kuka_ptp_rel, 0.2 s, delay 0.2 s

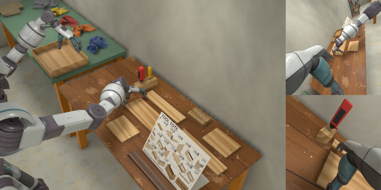R joints 75 -5 -74 39 25 -57 54, 900 132 43, -1 -8 -100, 100 0 -1, 119, tips 21 -38 136, 30 153 137, 6 154 138. L joints 48 56 1 99 85 -99 -31, 618 483 441, 0 1 -100, -65 76 0, 119, tips 21 14 152, 30 -130 154, 6 -130 154. Torso joints 540. Base. Camera 7 -1196 1500, 45 61 -66, 80 -60 -1

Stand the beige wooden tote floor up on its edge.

R: PTP_REL {A1 -0.39, A2 -1.64, A3 -0.66, A4 -3.99, A5 0.59, A6 2.55, A7 -0.56}
L: PTP_REL {A1 -0.07, A2 -0.05, A3 -0.07, A4 -0.07, A5 -0.06, A6 0.03, A7 -0.05}
